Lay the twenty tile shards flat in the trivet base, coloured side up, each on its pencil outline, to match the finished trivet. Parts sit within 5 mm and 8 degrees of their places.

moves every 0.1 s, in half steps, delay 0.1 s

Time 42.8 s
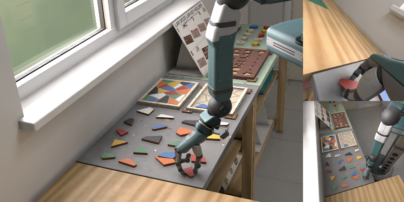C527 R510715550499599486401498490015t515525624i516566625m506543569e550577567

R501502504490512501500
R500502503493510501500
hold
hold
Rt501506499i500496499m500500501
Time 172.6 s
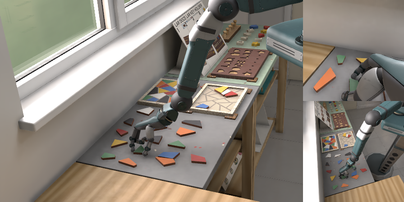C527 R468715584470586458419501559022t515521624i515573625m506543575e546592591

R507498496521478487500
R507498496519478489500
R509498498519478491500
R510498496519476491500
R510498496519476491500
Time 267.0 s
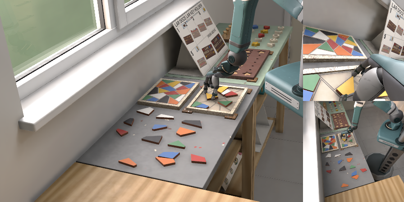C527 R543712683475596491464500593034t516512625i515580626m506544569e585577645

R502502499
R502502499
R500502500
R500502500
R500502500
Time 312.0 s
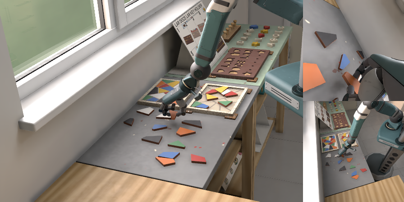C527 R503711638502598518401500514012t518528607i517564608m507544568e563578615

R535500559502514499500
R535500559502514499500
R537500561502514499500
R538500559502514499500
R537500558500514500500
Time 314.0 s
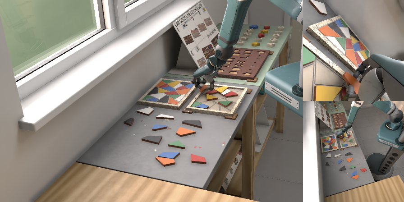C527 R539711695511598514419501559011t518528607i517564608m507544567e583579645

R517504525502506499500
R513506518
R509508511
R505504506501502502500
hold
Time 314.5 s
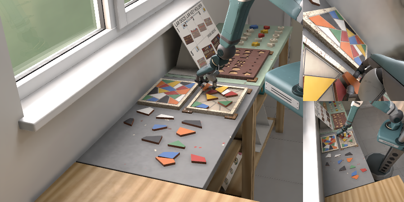C527 R542713700512598514421501562011t518528607i517564608m507544568e585581648

R500500500500500500500
hold
hold
R500504500503500500500
R500508497505498503500
R500508497
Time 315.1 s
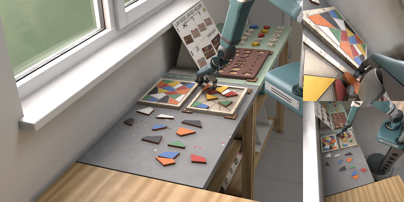C527 R542714700511598515421499562011t518528607i517564608m507544568e585582648

R500506500
hold
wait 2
Rt500501499i500499499
Rt499500500i500499500
Rt500498500i500502500
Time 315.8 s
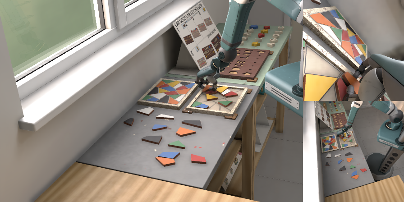C527 R542715700510598517421498561011t518528607i517564608m507544568e585583649

R502498499t500495502i500504500
Rt499492499i499510499m500500502
R500500500t499494499i499508499m500499504
Rm500499505
Rm500500504
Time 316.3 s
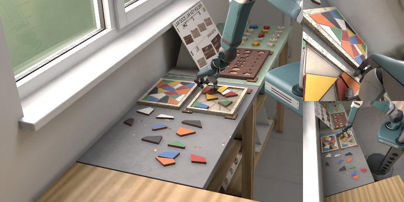C527 R542715700510598517421498561022t517521606i517573608m507544569e585583649

Rm500500503
hold
R500496500
R500490500
R502484499
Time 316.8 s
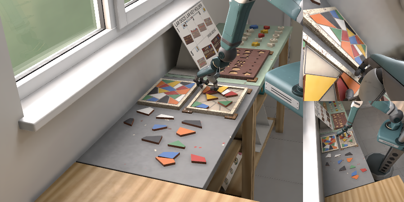C527 R542714700510598517421498561024t517520606i516574607m506543574e585582648

R502478499
R501476502
R500476503
R500482500
R500488500
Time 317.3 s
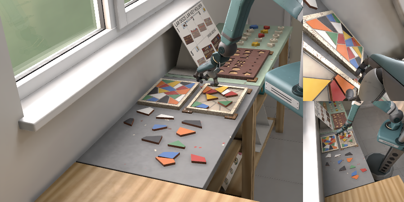C527 R542708700510598517421498561024t517520606i516574607m506543574e586578647

R500494500
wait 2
Ri500500501
Rt500499504i499503506
Rt501491513i498513514
Rt502480517i498524516
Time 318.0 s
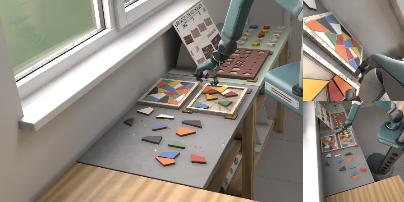C527 R542707700510598517421498561025t517519608i516576611m506543574e587577646

Rt498472513i500527510
Rt500477506
Rt498486500
Rt499495499
hold
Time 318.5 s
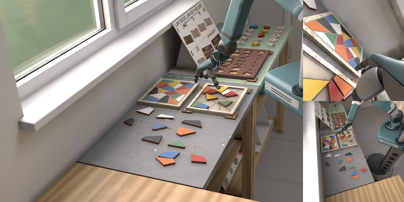C527 R542707700510598517421498561070t516489623i515605624m506543574e587577646

hold
hold
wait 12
R493494495t500516502i500483502
R482488489498498501500
R466488482497498503500t500514501i500485501
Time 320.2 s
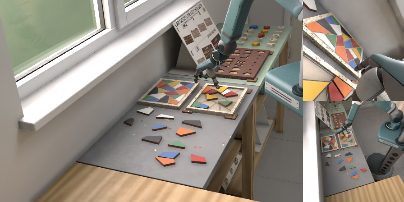C527 R541706699510598516421498561060t515495625i515597625m506543574e587577645

R452492475495500507500t500509499i500489499
R437496467492502509500t500508499i500496500
R426496461489504512500t500504500i500495500
R421498457488504510500t500505500i500497500
R419500456488504510500t500507500i500491500m500500499
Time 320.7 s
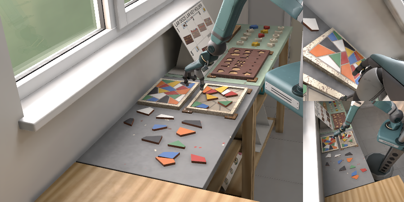C527 R525705691503600509422496562039t516509625i515583625m506543574e581577641

R418500457486506512500t500503500i500498500m500500501
R418500457486506512500t500509499i501490499m500500499
R417500456488504510500t500499500i500503500m500500501
R417502456488506510500
R417502456486506512500
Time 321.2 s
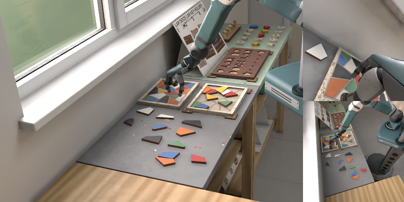C527 R503705680493600497425497566029t515516624i516576625m506543574e572581635

R418504457487506509500
R421504457487508509500
R425506459487508509500
R435512464490504506500
R447520472494502505500
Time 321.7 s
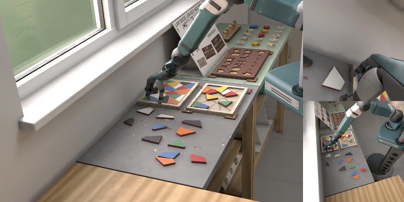C527 R481706668485598485430500571034t516513624i515581625m506543574e564589629

R469526482
R486526491
R497516497
R500504500500500500500
hold
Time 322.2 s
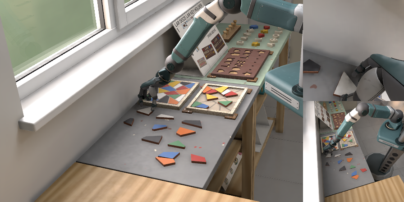C527 R475712665483597483430500572034t516513624i515581625m506543574e560597628

hold
R501504502
R500508503
R500510503
R500512500
R500510500
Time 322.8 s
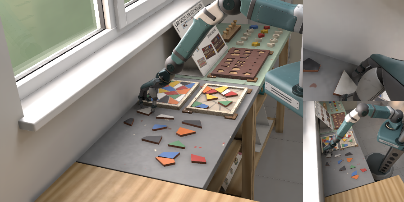C527 R475713665483597483430500572034t516513624i515581625m506543574e559598628

hold
R499502498502498499500
R496500495503494497500
R495500491505490496500
R494500487505490496500
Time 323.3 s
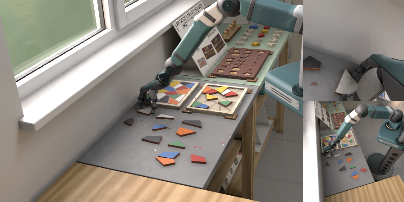C527 R474715665484597484429500570034t516513624i515581625m506543574e559599628

R493500485503492497500
R491500484502494499500
R491500481
R491500481500496500500
R491498484
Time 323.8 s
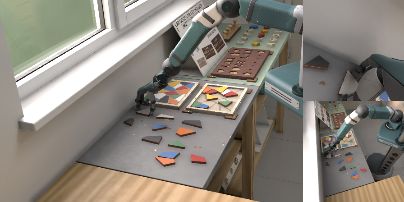C527 R473715661488598485424500565034t515513624i515581625m506543574e558600626

R494498487
R495500488498500501500
R496500493
hold
R499500498
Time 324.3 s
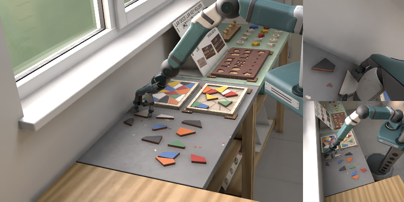C527 R471715658487598485423500564034t515513624i515581625m506543574e557600624

hold
hold
R500498500t500495500i500505500
R500496500
R500494500
R502492499
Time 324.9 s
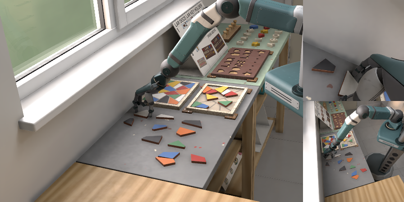C527 R471714657487598485423500564040t515509625i515585625m506543574e557600624

R500488500
R500486500
R501490502495506504500
R504496502492514507500
R506498500488520510500
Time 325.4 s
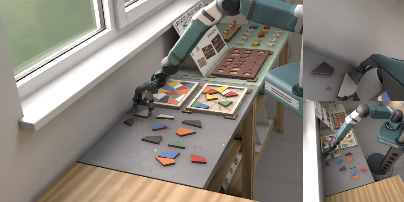C527 R471712658485597483425500567041t515508624i515586625m506543574e558597624

R506500500486524515500
R506500500484526519500
R506500500484526519500
R506502500484524522500
R507502499486524523500
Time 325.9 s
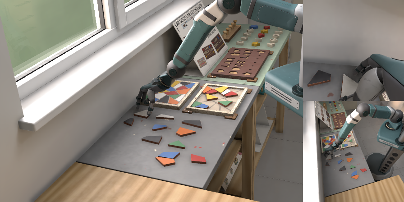C527 R471711657466591476442500582041t515508624i515586625m506543574e558596625

R508504501486522523500
R508504501486520523500
R506506500489516520500
R504504499492512515500
R502502499497506508500
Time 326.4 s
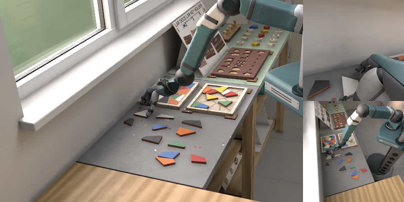C527 R472712657444578474459500591041t515508624i515586625m506543574e558598625

R500500500
hold
R500500500500500500500
hold
R501504502
R501508502
R501510502
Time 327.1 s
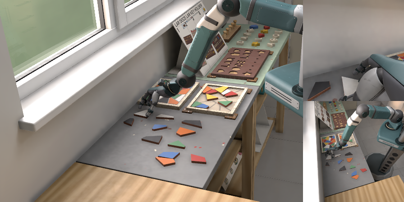C527 R472712657441577474460500592041t515508624i515586625m506543574e558599626

R501510502
R500508500
R500504500
R500502500
R501504502
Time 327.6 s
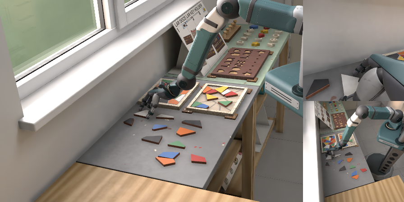C527 R472715657441577474460500592041t515508624i515586625m506543574e557601626

hold
R500502500
R500502500
hold
R500502500
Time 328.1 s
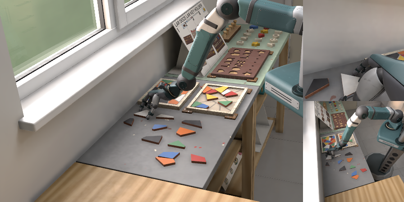C527 R472715657441577474460500592041t516508624i515586625m506543574e557601626

R500500500
Rt499500500
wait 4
Rt500504500i500495500
hold
Ri500495500
Rt500504500i500495500
Rt499500500i500499500
Rt499502500i500497500m500500498
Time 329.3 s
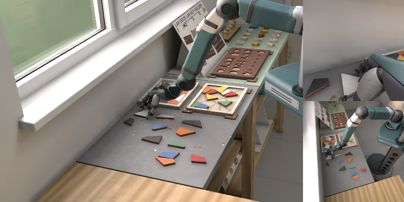C527 R472715657441577474460500592037t516510625i515581625m506543574e557601626

Rm500500497
Rt500503500i500497500
Rt500504500i500497500m500500497
hold
Rm500500498
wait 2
R501498502
R501496502
R500494500
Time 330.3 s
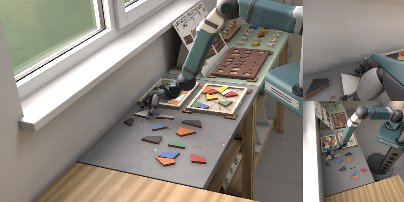C527 R472715657441577474460500592036t516511625i515580626m507543570e557601626

R500494500
hold
hold
hold
R500494500
R500486500
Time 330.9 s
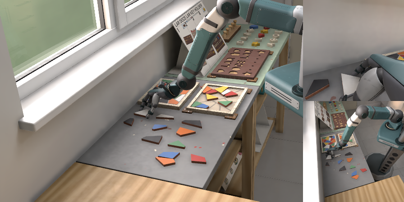C527 R472714657441577474460500592036t515511625i515580626m507543570e557601626

R503480500
R507478499
R514480501
R524480503500502500500
R534484505
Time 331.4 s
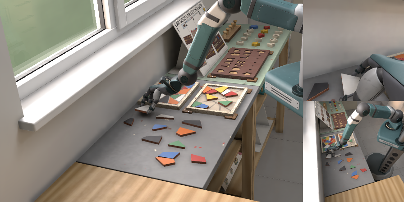C527 R475709658441577475461500592036t515511625i515580626m507543570e559596626

R539488506499504498500
R542494506499504498500
R548496506502504499500
R553496509502504499500
R556496510502506499500
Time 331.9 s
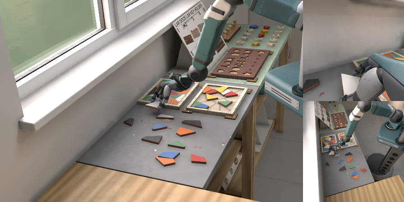C527 R486707659441577477464500593036t515511625i515580626m507543570e563589627

R558496508500506500500
R558498508499506498500
R558498508500506497500
R558498508502506499500
R558500508500506500500
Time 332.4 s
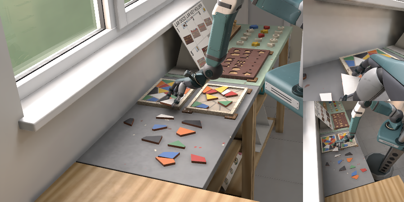C527 R502706662441578481470500595036t515511625i515580626m507543570e567584630

R558500508499508498500
R558500508499508498500
R558500508502508499500
R558502508502508499500
R556502510500508497500
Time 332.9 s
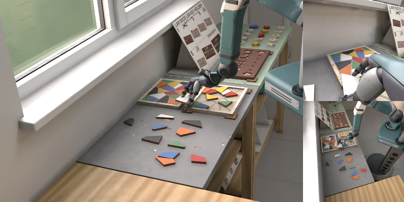C527 R518706664440579486476500597036t515511625i515580626m507543570e572581634

R553500507500508497500
R551500506500508500500
R548502506500508500500
R543504507502506499500
R538504507502506499500
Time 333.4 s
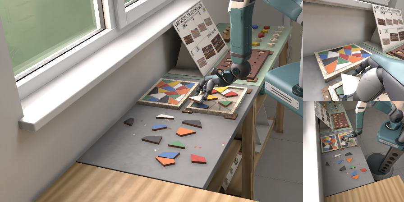C527 R532706666440579490484500599036t515511625i515580626m507543570e576579638

R534504505499506498500
R528506505499506498500
R524508503500504500500
R515510503
R507510502
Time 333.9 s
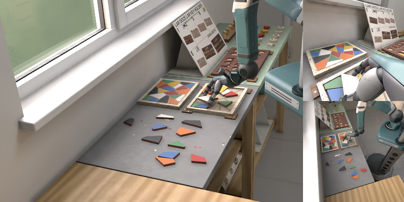C527 R540708667440580493488500599036t515511625i515580626m507543569e579580641

R501506502500500500500
hold
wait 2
R503504500
R504508502500502500500
hold
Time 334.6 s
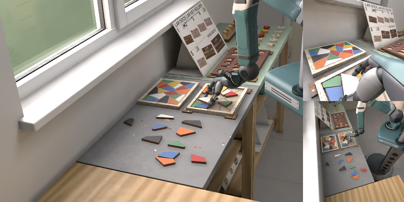C527 R540710668440580493488500599036t515511625i515580626m507543570e578582642

R500504500
R500502500500500500500
hold
hold
R502500499t500512499i501488499
Rt500514498i501486498
